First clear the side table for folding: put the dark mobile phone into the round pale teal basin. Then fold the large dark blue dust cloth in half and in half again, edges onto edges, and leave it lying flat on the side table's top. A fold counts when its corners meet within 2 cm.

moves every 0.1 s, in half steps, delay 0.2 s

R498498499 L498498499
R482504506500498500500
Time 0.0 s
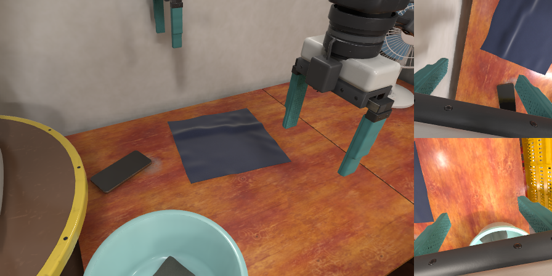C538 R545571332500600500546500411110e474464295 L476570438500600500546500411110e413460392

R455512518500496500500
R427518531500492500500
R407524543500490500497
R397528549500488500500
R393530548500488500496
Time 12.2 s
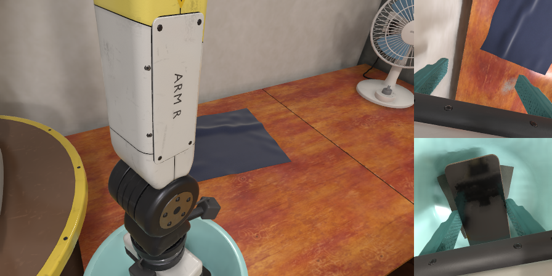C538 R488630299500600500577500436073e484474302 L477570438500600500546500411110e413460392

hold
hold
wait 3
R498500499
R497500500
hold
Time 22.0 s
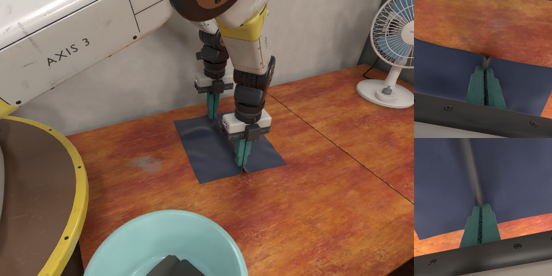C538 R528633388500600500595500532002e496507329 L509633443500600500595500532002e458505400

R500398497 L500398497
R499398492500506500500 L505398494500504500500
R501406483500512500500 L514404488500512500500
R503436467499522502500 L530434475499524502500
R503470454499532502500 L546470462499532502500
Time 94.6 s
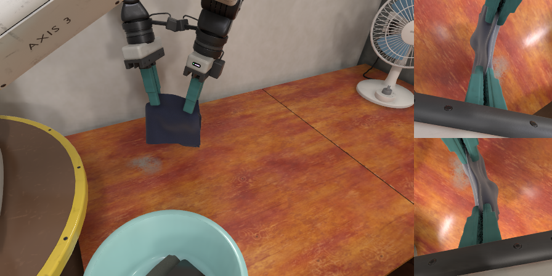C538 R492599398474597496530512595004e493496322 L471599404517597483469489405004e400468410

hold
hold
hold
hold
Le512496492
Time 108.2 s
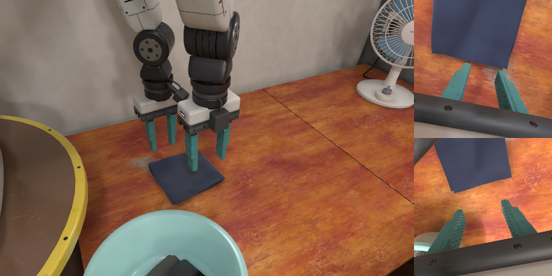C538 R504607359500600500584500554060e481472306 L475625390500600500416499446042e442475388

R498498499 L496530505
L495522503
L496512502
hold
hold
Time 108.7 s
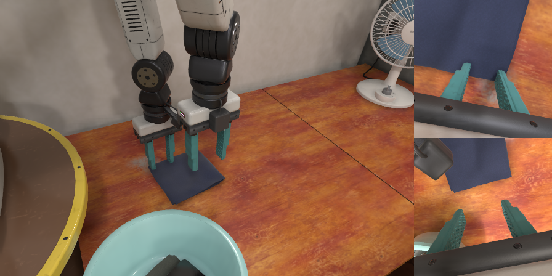C538 R504607359500600500584500554060e481472306 L474637387500600500416500446042e451483386

L497484500
L499464502501500498504
L499448507
L499438514500500500514e452460513
L499428527
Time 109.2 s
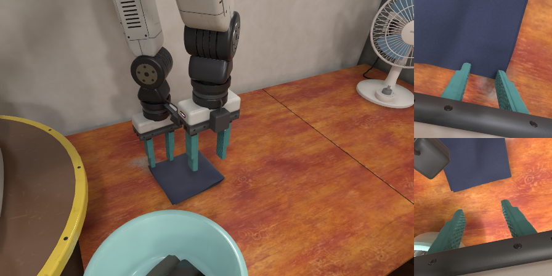C538 R504607359500600500584500554060e481472306 L474633388500600500416500446042e448480386

L501424537500500500522
L500422541
L502426540500500500505
L501440531
L501456521
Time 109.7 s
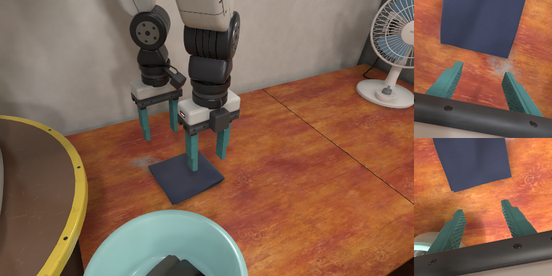C538 R504607359500600500584500554060e481472306 L474614396501600500416501446065e431468390

L500476510
L498492503
hold
hold
hold
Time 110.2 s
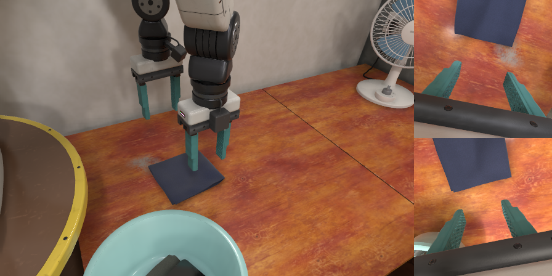C538 R504607359500600500584500554060e481472306 L474604401500600500416500446070e423464391

hold
hold
hold
hold
hold
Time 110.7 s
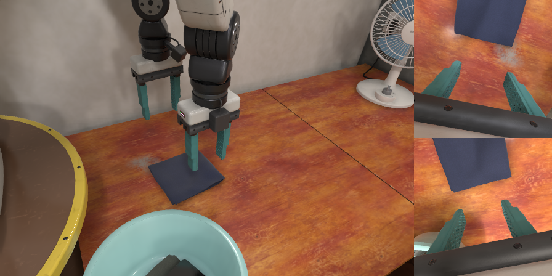C538 R504607359500600500584500554060e481472306 L474604401500600500416500446070e423464391

hold
hold
hold
hold
hold
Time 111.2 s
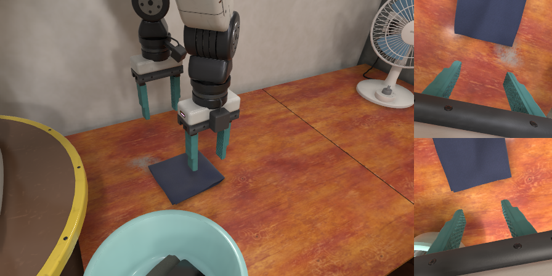C538 R504607359500600500584500554060e481472306 L474604401500600500416500446070e423464391

done
